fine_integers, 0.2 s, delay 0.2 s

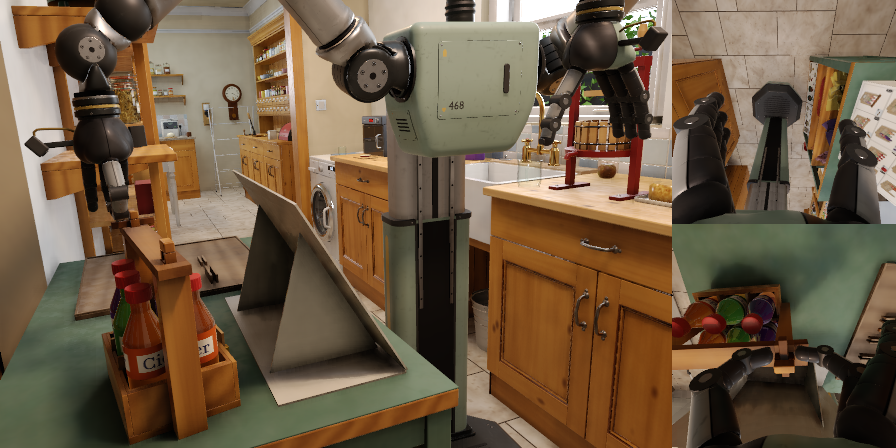R 294 -713 1081, 2 4 -100, -97 -25 -3, 22, tips 0 -21 129, 23 102 129, 0 19 130, -23 101 131. L 484 -42 1175, 0 0 -100, 0 -100 0, 126, tips 0 76 145, 23 -74 147, 0 -74 147, -23 -74 147. Base. Camera 1075 -607 1227, -93 27 -23, 29 96 -5
29450,-71345,108074,-24504,19025,135,2239,0,-2086,12893,2303,10208,12936,0,1923,13030,-2303,10114,13056,48418,-4242,117498,-31394,-1,37,12610,0,7574,14486,2303,-7408,14653,0,-7408,14653,-2303,-7408,14653,0,0,0

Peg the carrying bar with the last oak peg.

24935,-73187,110301,-24740,19242,492,5559,0,-3852,13583,2303,10193,12940,0,3717,13738,-2303,10265,12964,48380,-4138,117519,-31402,-2,43,12610,0,7575,14485,2303,-7408,14653,0,-7408,14653,-2303,-7408,14653,2,8,-2
